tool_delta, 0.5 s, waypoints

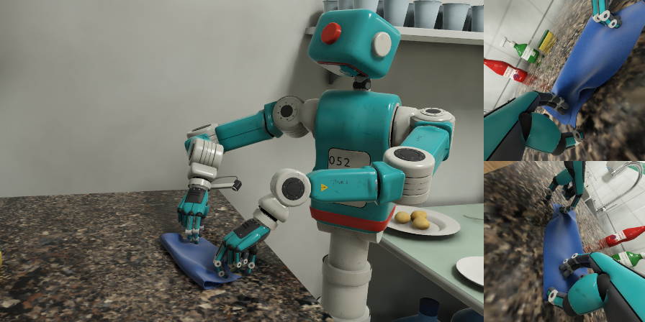R -70 351 854, 0 100 -1, -21 -1 -98, 24, tips 10 16 81, 14 51 81, 4 48 81, -7 27 42, -14 26 38. L 8 351 713, 0 100 -1, 95 0 32, 29, tips 10 -13 82, 14 -53 80, 4 -51 81, -6 -26 43, -14 -26 39. Camera 360, 1 23 97, 100 -5 0

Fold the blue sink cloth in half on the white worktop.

R499500463500500500499t499494501i501504501m500502501r501500501l501499501 L500498462500500500498t500499500i502503502m501502502r500500500l500500500
